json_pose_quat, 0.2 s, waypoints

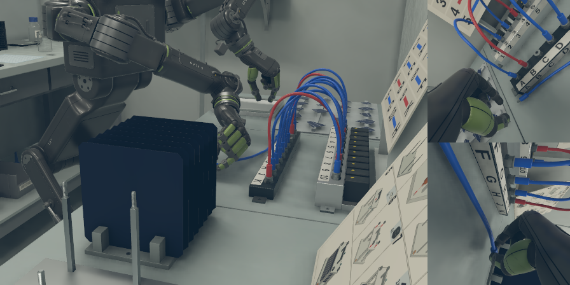R 566 -252 33, -11 -79 -61, 99 -14 0, 0, tips 14 38 124, 17 57 126, 6 44 64, -10 41 57, -22 41 51. L 501 77 115, -6 26 -96, -97 -25 0, 7, tips 15 -31 124, 15 -63 126, 6 -43 74, -10 -40 66, -21 -39 60. Base. Camera 1102 -1060 391, -53 79 -31, 83 56 2
{"right": {"position": [0.566, -0.252, 0.033], "rotation": [0.289, 0.676, 0.588, -0.336], "gripper": 0.000, "thumb": [0.014, 0.038, 0.124], "index": [0.017, 0.057, 0.126], "middle": [0.006, 0.044, 0.064], "ring": [-0.010, 0.041, 0.057], "little": [-0.022, 0.041, 0.051]}, "left": {"position": [0.501, 0.077, 0.115], "rotation": [0.085, -0.782, 0.608, 0.107], "gripper": 0.007, "thumb": [0.015, -0.031, 0.124], "index": [0.015, -0.063, 0.126], "middle": [0.006, -0.043, 0.074], "ring": [-0.010, -0.040, 0.066], "little": [-0.021, -0.039, 0.060]}, "base": [0.000, 0.000, 0.000]}

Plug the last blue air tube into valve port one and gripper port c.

{"right": {"position": [0.558, -0.255, 0.079], "rotation": [0.270, 0.674, 0.619, -0.300], "thumb": [0.018, 0.049, 0.121], "index": [0.017, 0.045, 0.122], "middle": [0.006, 0.045, 0.063], "ring": [-0.010, 0.042, 0.056], "little": [-0.022, 0.042, 0.050]}, "left": {"position": [0.505, 0.063, 0.103], "rotation": [0.090, -0.762, 0.631, 0.109], "index": [0.015, -0.062, 0.125]}}
